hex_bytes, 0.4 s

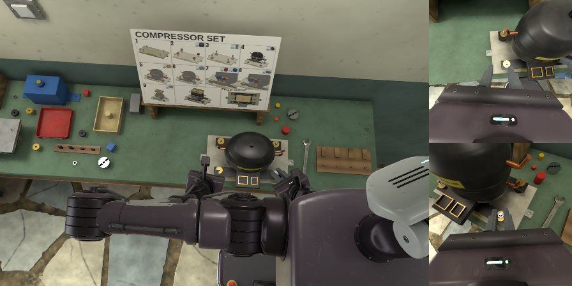R 219 1280 322, -36 67 65, 87 -1 50, 12. L -14 1209 307, 13 82 56, 97 -1 -23, 32. Base. Camera 1339, 0 95 32, 100 0 0

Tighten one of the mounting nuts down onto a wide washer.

7FF80480155180CA83E8F800800800800800800B4D800800800
